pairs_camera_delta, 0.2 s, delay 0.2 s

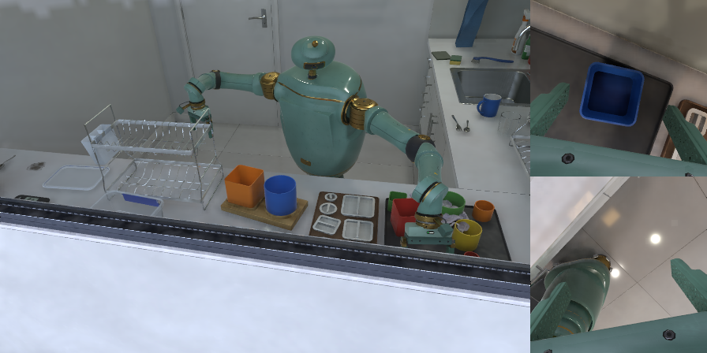R -284 -206 1835, 7 82 57, -71 -36 60, 110. L 438 248 1099, 2 98 17, -99 0 12, 104. Base. Camera 994, -7 -82 -57

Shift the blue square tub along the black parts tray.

R: position x=+0 y=+0 z=+0 | L: position x=+5 y=+4 z=-6 rotation rx=-0.4 ry=-0.3 rz=-0.2 | base forward=+0 left=+0 turn_left=+0.0
